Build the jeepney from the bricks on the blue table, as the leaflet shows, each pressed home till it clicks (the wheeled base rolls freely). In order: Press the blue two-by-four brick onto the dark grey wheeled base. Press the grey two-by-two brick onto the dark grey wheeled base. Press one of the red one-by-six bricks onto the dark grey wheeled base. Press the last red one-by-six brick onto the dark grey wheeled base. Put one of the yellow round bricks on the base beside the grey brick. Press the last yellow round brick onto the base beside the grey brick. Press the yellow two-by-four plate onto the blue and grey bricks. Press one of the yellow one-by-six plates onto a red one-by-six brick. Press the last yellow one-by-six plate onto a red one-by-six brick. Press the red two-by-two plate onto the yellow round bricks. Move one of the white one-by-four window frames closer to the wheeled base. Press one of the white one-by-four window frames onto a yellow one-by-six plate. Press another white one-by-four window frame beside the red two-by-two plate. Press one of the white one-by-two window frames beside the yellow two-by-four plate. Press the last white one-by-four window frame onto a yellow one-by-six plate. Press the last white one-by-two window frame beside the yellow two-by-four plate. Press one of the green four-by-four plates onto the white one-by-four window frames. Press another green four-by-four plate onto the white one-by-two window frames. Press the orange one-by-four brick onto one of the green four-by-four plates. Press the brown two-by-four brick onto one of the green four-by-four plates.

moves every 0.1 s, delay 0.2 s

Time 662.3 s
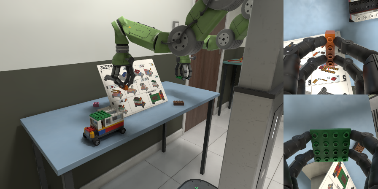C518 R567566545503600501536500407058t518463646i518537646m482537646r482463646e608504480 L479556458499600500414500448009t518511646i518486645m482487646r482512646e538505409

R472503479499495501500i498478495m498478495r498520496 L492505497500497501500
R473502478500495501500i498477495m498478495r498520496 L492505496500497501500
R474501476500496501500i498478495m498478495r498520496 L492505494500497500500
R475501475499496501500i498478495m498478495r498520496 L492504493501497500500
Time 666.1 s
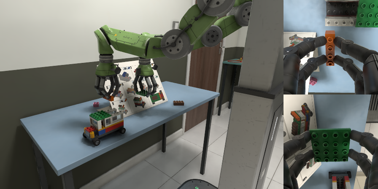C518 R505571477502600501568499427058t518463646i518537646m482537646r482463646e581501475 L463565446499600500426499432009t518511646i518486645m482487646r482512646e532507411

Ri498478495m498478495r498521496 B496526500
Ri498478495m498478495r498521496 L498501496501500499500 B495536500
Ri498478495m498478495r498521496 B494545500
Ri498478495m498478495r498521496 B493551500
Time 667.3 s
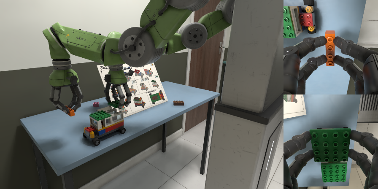C518 R472571435502600501568499427058t518463646i518537646m482537646r482463646e549501433 L429565404499600501426500432009t518511646i518486645m482487646r482512646e499507369

Ri498478495m498478495r498521496 B499508500
Ri498478495m498478495r498521496
Ri498478495m498478495r498521496
Ri498478495m498478495r498521496
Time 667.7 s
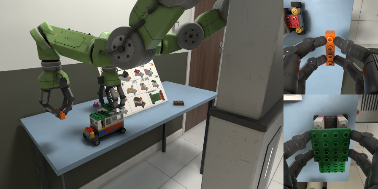C518 R469571431502600501568499427058t518463646i518537646m482537646r482463646e546501430 L427565400499600501426500432009t518511646i518486645m482487646r482512646e496507365

Ri498478495m498478495r498521496
Ri498478495m498478495r498521496
Ri498478495m498478495r498521496
Ri498478495m498478495r498521496
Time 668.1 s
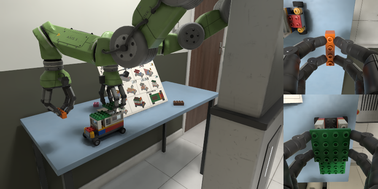C518 R469571431502600501568499427058t518463646i518537646m482537646r482463646e546501430 L427565401499600501426500432009t518511646i518486645m482487646r482512646e496507366

Ri498478495m498478495r498521496
Ri498478495m498478495r498521496
Ri498478495m498478495r498521496
Ri498478495m498478495r498521496
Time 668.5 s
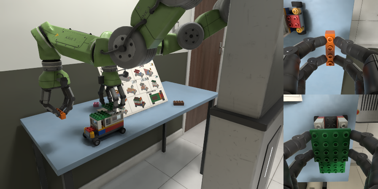C518 R469571432502600501568499427058t518463646i518537646m482537646r482463646e545501430 L427565401499600501426500432009t518511646i518486645m482487646r482512646e496507365

R501501499i498478495m498478495r498521496
R502502500i498478495m498478495r498521496
R502503500i498478495m498478495r497521496
R503504501i498478495m497478495r497521496
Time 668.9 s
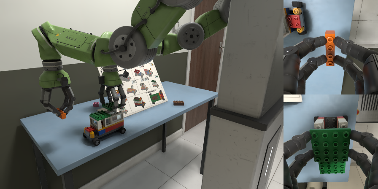C518 R470572431502600501568499427058t518463646i518537646m482537646r482463646e546501430 L427565401499600501426500432009t518511646i518486645m482487646r482512646e496507365

R503505501t501515497i497478495m497478495r497521496
R503505502i497478495m497478495r497521496
R503504501i497478495m497478495r497521496
R503504501500499501500i497478495m497478495r497521496
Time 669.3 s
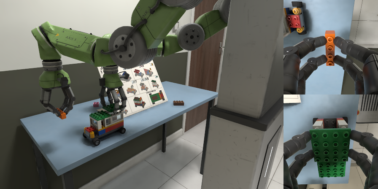C518 R470574432502600501568499427058t519463646i518537646m482537646r482463646e546502430 L427565401499600501426500432009t518511646i518486645m482487646r482512646e496507365

Ri497478495m497478496r497521496
R502501500i498478495m497479496r497521496
R501500500i498478495m498479496r498521496
Ri498478495m498478495r498521496
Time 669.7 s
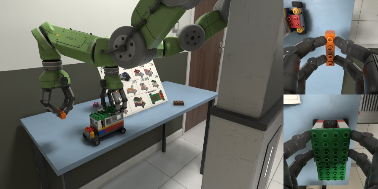C518 R471575432501600501569500428058t519463646i518537646m482537646r482463646e547502430 L427565401499600501426500432009t518511646i518486645m482487646r482512646e496507365

Ri498478495m498478495r498521496
Ri498478495m498479496r498521496
Ri498478495m498479496r498521496
Ri498478495m498479496r498521496
R501500500i498478495m498478496r498521496
R501501499i498478495m498478496r498521496
Ri498478495m498478496r498521496
R501501499i498478495m498479495r498521496
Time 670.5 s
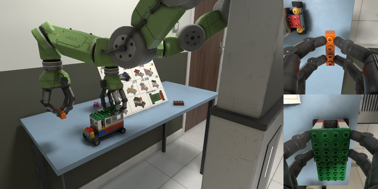C518 R471575432501600501569500428058t519463646i518537646m482537646r482463646e547503430 L427565401499600501426500432009t518511646i518486645m482487646r482512646e496507365

Ri498478495m498479495r498521496
R500500499t500514498i498478495m498479495r498521496
Ri498478495m498479496r498521496
Ri498478495m498479496r498521496
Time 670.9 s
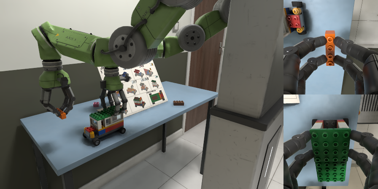C518 R470576432501600501569500428058t519463646i518537646m482537646r482463646e546503430 L427565401499600501426500432009t518511646i518486645m482487646r482512646e496507365

Ri498478495m498479495r498521496
R501499499i498478495m498479495r498521496
Ri498478495m498479495r498521495
Ri498478495m498479495r498521495
Ri498478495m498479496r498521496
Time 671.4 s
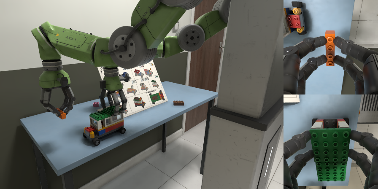C518 R470576432501600501569500428058t519463646i518537646m482537646r482463647e546502430 L427565401499600501426500432009t518511646i518486645m482487646r482512646e496507365

Ri498478495m498479496r498521496
Ri498478495m498479496r498521496
Ri498478495m498479496r498521496
R501500500i498478495m498479495r498521495
Rt499515497i498478495m498479495r498521495
R502500501i498478495m498479496r498521496
Ri498478495m498479496r498521496
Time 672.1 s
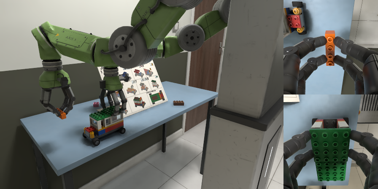C518 R470576431501600501569500428058t519463646i518537646m482537646r482463646e546503430 L427565401499600501426500432009t518511646i518486645m482487646r482512646e496507365

R502501500i498478495m498479495r498521496
Ri498478495m498479495r498521496
R501501500i498478495m498479495r498521496
Ri498478495m498479495r498521496
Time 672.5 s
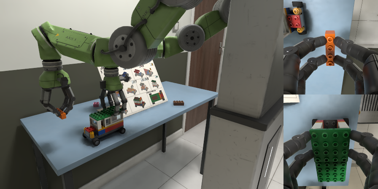C518 R470576432501600501569500428058t519463646i518537646m482537646r482463646e546503430 L427565401499600501426500432009t518511646i518486645m482487646r482512646e496507365

R501501500i498478495m498479495r498521496
Ri498478495m498479496r498521496
Ri498478495m498479496r498521496 Lt500479489i500532481r500471485
Ri498478495m498479496r498521496
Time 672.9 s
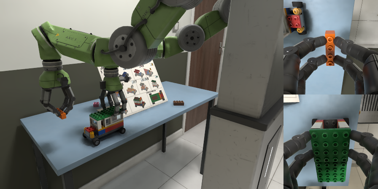C518 R470577432501600501569500428058t519463646i518537646m482537646r482463646e546503430 L427565401499600501426500432009t518511646i518486645m482487646r482512646e496507365

Ri498478495m498479496r498521496
Ri498478495m498479496r498521496
Ri498478495m498479495r498521496
Ri498478495m498479495r498521496
Ri498478495m498479496r498521496
R502500500i498478495m498479496r498521496
Rt500508499i499489499m499489499r499511499
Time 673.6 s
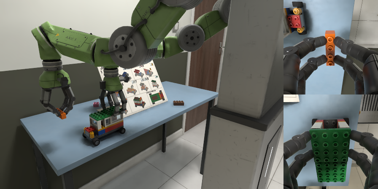C518 R470577432501600501569500428058t519463646i518537646m482537646r482463646e546503430 L427565401499600501426500432009t518511646i518486645m482487646r482512646e496507365

Rt500501500i500500501m500500501r500501500
Rt500499500i500501500m500501500r500499500
R501500500t500498500i500501500m500501500r500498500
Rt500498500i500502500m500502500r500498500
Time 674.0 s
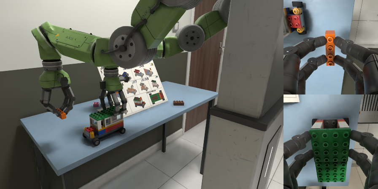C518 R470576432501600501569500428060t519462647i518538647m482538647r482462647e546503430 L427565401499600501426500432009t518511646i518486645m482487646r482512646e496507365

Rt500498500i500502500m500502500r500498500
Rt500493500i500507500m500507500r500493500
Rt500494500r500494500
hold
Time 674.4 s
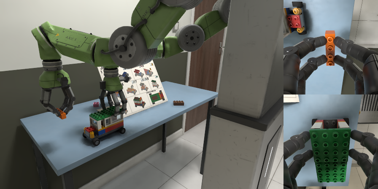C518 R470577432501600501569500428064t519460647i518540647m482540647r482460647e546503430 L427565401499600501426500432009t518511646i518486645m482487646r482512646e496507365

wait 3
R502499500
R501498500
R501496499
R500495499
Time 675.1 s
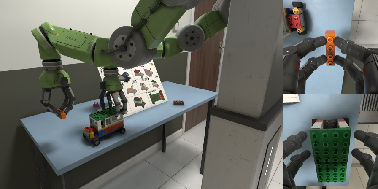C518 R470576432501600501569500428076t519454647i518546646m482546647r482454647e546503430 L427565401499600501426500432009t518511646i518486645m482487646r482512646e496507365

R500494499
R499492499
R500492498
R500493498
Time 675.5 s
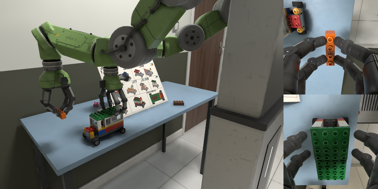C518 R470574431501600501569500428076t519454647i518546646m482546647r482454647e546502430 L427565401499600501426500432009t518511646i518486645m482487646r482512646e496507365

R500494499
hold
R501497500
hold
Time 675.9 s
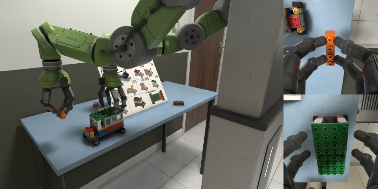C518 R469572431501600501569500428076t519454647i518546646m482546647r482454647e546501429 L427565401499600501426500432009t518511646i518486645m482487646r482512646e496507365

Rt500506500i500494500m500494500r500506500
Rt500511500i500489500m500489500r500511500
Rt500512500i500488500m500488500r500512500
Rt500512500i500488500m500488500r500512500
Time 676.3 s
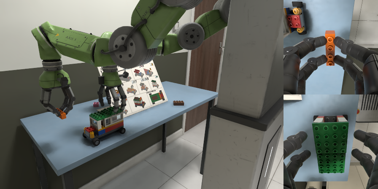C518 R469571431501600501569500428071t519457647i518544646m482544647r482457647e546501429 L427565401499600501426500432009t518511646i518486645m482487646r482512646e496507365

Rt500512500i500488500m500488500r500512500
Rt500503500i500496500m500496500r500504500
Rt500510497i500485496m500484496r500515496
Rt500503500i500497500m500497500r500503500
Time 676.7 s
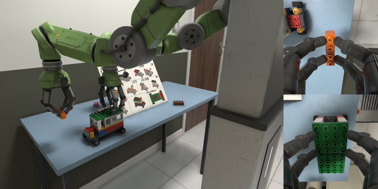C518 R469571431501600501569500428041t519472647i518529647m482529647r482471647e546501429 L427565401499600501426500432009t518511646i518486645m482487646r482512646e496507365

Rt500506499i500492499m500492499r500508499
Rt500512497i500484495m500484495r500516495
Rt500501500i500498500m500498500r500502500
Rt500496502i500505502m500505502r500495502
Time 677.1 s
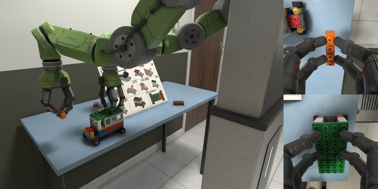C518 R469571431501600501569500428028t519478646i518522645m482522646r482478646e546501429 L427565401499600501426500432009t518511646i518486645m482487646r482512646e496507365

hold
Rt500496501
hold
hold
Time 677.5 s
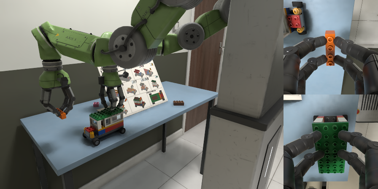C518 R469571431501600501569500428030t519477647i518522646m482522647r482478646e546501429 L427565401499600501426500432009t518511646i518486645m482487646r482512646e496507365

hold
R502500500
hold
R501501500
R501502500
R501502500
R502503500
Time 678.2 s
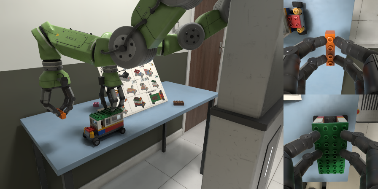C518 R469572431501600501569500428032t519476646i518524647m482524647r482477647e546501429 L427565401499600501426500432009t518511646i518486645m482487646r482512646e496507365

R502504500r500499500
R503505500
R503506500m500501500
R503507501
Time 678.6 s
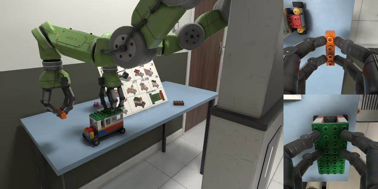C518 R469572431501600501569500428031t519476646i518523646m482523646r482476646e546501429 L427565401499600501426500432009t518511646i518486645m482487646r482512646e496507365

R504508501
R504509501
Rr500498501
R504509500
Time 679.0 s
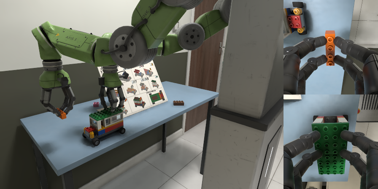C518 R469572431501600501569500428032t519476646i518524646m482524646r482477646e546501429 L427565401499600501426500432009t518511646i518486645m482487646r482512646e496507366

hold
Rt500499501
Ri500501501
Rm500501501
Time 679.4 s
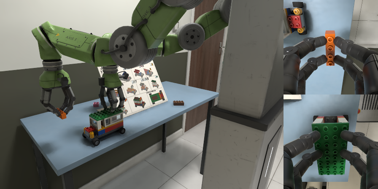C518 R469573431500600501569500428032t519476646i518524646m482524646r482477646e546502429 L427565401499600501426500432009t518511646i518486645m482487646r482512646e496507365

hold
Rt499499501r500497502
R505509501
R505510501i500501501
R505510500
R505512500
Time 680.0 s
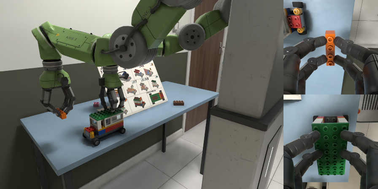C518 R469573431500600501569500428031t518476647i518524646m482524646r482477647e546502429 L427565401499600501426500432009t518511646i518486645m482487646r482512646e496507366

R505513500
R506514501i500502502r500497501
R506515501t500499500
Rm500502502
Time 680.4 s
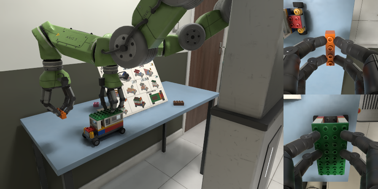C518 R469573431500600501569501428031t518476647i518523646m482523646r482476647e546502429 L427565400499600501426500432009t518511646i518486645m482487646r482512646e496507365

R506516501
Rr500497501
Ri500503502m500503502
Rt501500500
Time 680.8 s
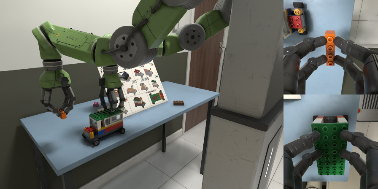C518 R469573430500600501569500428031t518476647i518523646m482523646r482476647e546502429 L427565400499600501426500432009t518511646i518486645m482487646r482512646e496507365

hold
Ri500504502
R506515502m500504502
R506513502
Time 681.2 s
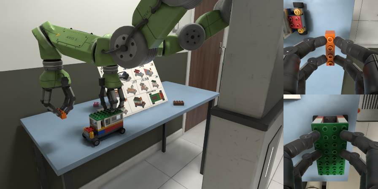C518 R469573430500600500569500428031t519476647i518523646m482523646r482476646e546502430 L427565400499600501426500432009t518511646i518486645m482487646r482512646e496507365

R505511501
R504508501 Li500531481r500470483
R503504501i500505502
R502500501t499500500i500505502m500505502
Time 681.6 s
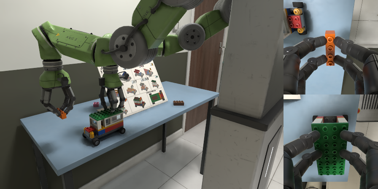C518 R469573431501600500569500428031t519476647i518523646m482523646r482476646e546502430 L427565401499600501426500432009t518511646i518486645m482487646r482512646e496507366

R501495500
R502489500i500504501m500505501r500497501
R505485506501501500500i500499499m500500499r500501499
R511487513500503500500t500498500r500501499
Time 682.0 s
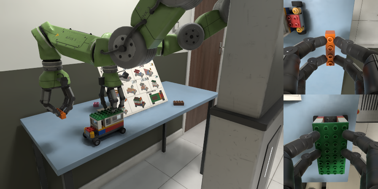C518 R469571431501600501569500428036t518476647i518528648m482528648r482473648e546501429 L427565401499600501426500432009t518511646i518486645m482487646r482512646e496507366

R517493521500504500500r500501499
R521499527500504500500t500498500i500501499m500500499r500499500
R522503530500505500500
R522503530500505500500t500498500m500502500r500498500
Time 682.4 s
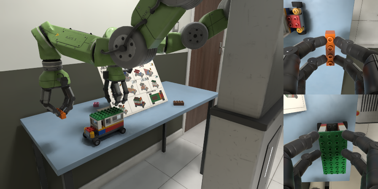C518 R475567439501600501566500424036t518474647i518526647m482526647r482474647e552501431 L427565401499600501426500432009t518511646i518486645m482487646r482512646e496507365

R521502529500505499500i500502500m500502500r500498500 L502500500
R521501529500505499500t500498500i500502500m500502500r500497500 L504500501
R522502529501505500500t500498500i500502500m500502500 L507500503
R522503528501505500500t500498500i500502500m500502500r500498500 L510500505
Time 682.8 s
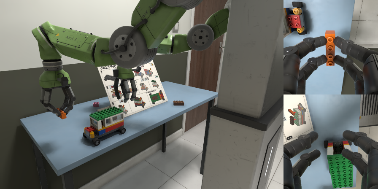C518 R484568452502600500560499420040t518472647i518528647m482528647r482472647e558502433 L427565401499600501426500432009t518511646i518486645m482487646r482512646e496507365

R523503528501505500500t500498500i500502500m500502500r500498500 L512500505
R523503528500505500500t500498500i500502500m500502500r500498500 L513500506
R523504527500505500500i500502500m500502500r500498500 L513500507
R523505526501506499500t500498500i500502500m500502500r500498500 L513501506
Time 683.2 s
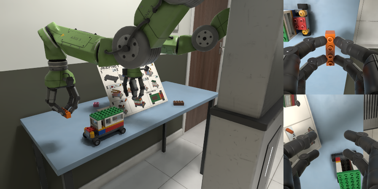C518 R493570464501600500554499416045t518470647i518530647m482530647r482470647e564503434 L432565403499600500426500432009t518511646i518486645m482487646r482512646e499507364

R523506525501506499500i500502500m500502500r500498500 L512501506
R523506524501506500500t500498500i500502500m500502500r500498500 L512500506501501499500
R524507524501506500500i500502500m500502500r500498500 L513500506
R524507523501506500500t500498500i500502500m500502500r500498500 L512500506
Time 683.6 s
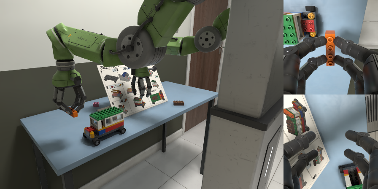C518 R503572475501600500546499411048t518468647i518532647m482532647r482468647e568504434 L437566406500600501426500433009t518511646i518486645m482487646r482512646e501507363

R524507523501506500500i500502500m500502500r500498500 L513501506
R524507522500507500500t500498500i500502500m500502500r500498500 L513501506
R525507521500507500500 L513501506
R525506521501507500500m500502500 L512501505
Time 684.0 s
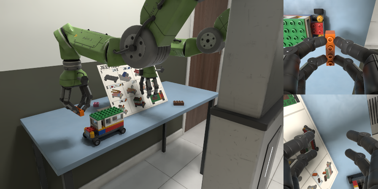C518 R513575485501600500538499407052t518466647i518534647m482534647r482466647e570505434 L442566409500600501426500433009t518511646i518486645m482487646r482512646e503507362

R525506520501506499500i500501500r500499500 L511501505
R526507519501507499500m500501500 L511501505
R526507518501507500500 L510501506
R527507517501507500500t500499500i500501500r500499500 L510502505
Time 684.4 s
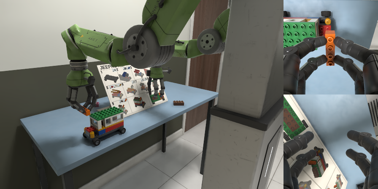C518 R523578493502600500528499404054t518465647i518535647m482535647r482465647e572506434 L446566411500600501426500433009t518511646i518486645m482487646r482512646e505507361

R526506516501507500500 L509502505
R527507515500507500500 L508503504
R527507515500507499500 L508503504
R527506515501507499500 L508503504
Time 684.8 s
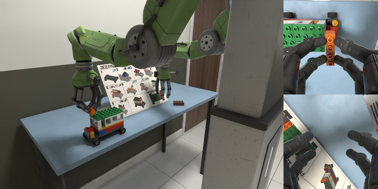C518 R535581501501600499518499402055t518464647i518536647m482535647r482464647e573507435 L450567414500600501426500433009t518511646i518486645m482487646r482512646e506507360

R527506515501507500500 L507503504
R527507514501508500500 L506503503
R525507514501507500500 L504501502
R523508513501506499500 L503500501
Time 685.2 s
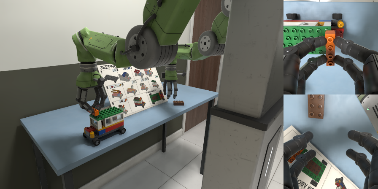C518 R546585507501600499507499400055t518464647i518536646m482535647r482464647e573508436 L453569416500600501426501433009t518511646i518486645m482487646r482512646e506507359

R521508511500505499500
R519509509500504500500
R517509508501503500500
R514507507
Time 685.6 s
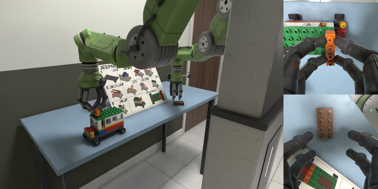C518 R555588512501600499500499400055t518464647i518536646m482535647r482464647e573509440 L453569416500600501426501433009t518511646i518486645m482487646r482512646e506507359

R509505504501501499500
R505503502
R503501501500501500500
hold
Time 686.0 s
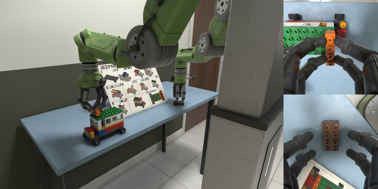C518 R559591515502600500498500400055t518464647i518536646m482535647r482464647e573509441 L453569416500600501426501433009t518511646i518486645m482487646r482512646e506507359

hold
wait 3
R500499498 L500500498
hold
R500499498
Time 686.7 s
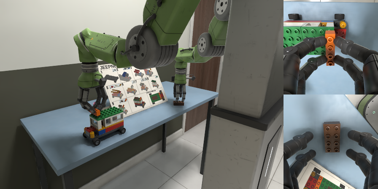C518 R559591515501600500497500400055t518464647i518536646m482535647r482464647e574509441 L453569416500600501426501433009t518511646i518486645m482487646r482512646e506507359

hold
hold
R500500499 L501500499
R500502499 L501501499500500501500
R500504499 L501502499
